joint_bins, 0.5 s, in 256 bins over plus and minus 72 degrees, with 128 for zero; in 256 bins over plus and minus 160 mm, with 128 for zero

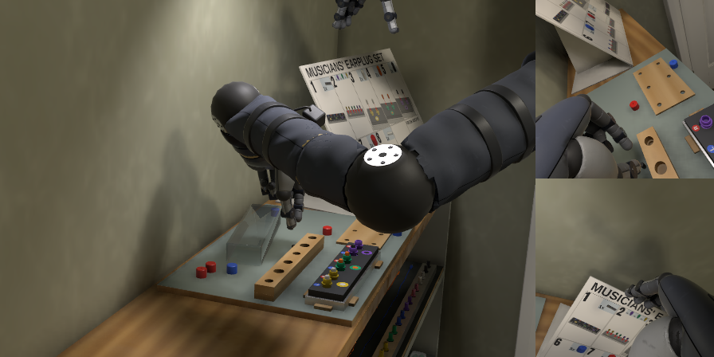R joints 106 9 -75 86 -112 99 -107, 551 46 344, 0 0 -100, 100 0 0, 96, tips 15 -12 123, 21 106 124, 4 106 125, -13 107 122, -28 104 102. L joints 33 62 -29 94 -76 79 132, 471 315 69, -15 -12 -98, -38 92 -5, 4, tips 15 -33 125, 16 -60 125, 7 -44 74, -10 -40 66, -22 -39 59. Torso joints 665. Camera -274 1198 446, 65 -71 -27, -74 -68 3

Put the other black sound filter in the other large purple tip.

128 128 128 128 128 128 128 255 128 128 128 128 128 128 128 128 128 128 128 128 128 128 128 127 126 126 124 128 127 126 11 128 128 128 128 128 128 128 128 128 128 128 128 128 128 128 128
